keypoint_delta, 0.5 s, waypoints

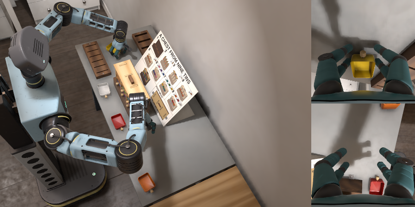R 43 1241 563, 16 95 -26, -85 0 -53, 69, tips 19 -42 131, 19 42 131, -19 42 131, -19 -42 131. L -118 1330 1136, -10 99 9, -66 0 -75, 44, tips 19 30 131, 19 -30 131, -19 -35 131, -19 35 132. Base. Camera 1352, 7 86 51, 100 -8 0

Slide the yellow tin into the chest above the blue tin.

R500500500503500502496500497t500500500i500500500m500500500r500500500 L500464500496500497502500503t500500500i500499500m500513498r500488499 B500500500
